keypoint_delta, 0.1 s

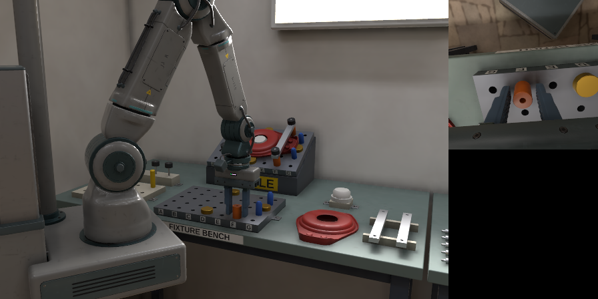R 33 414 1121, 0 100 0, -90 0 43, 35. Base. Camera 455, 0 22 98, 100 0 0

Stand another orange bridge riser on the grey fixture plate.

R500484500 B500500500
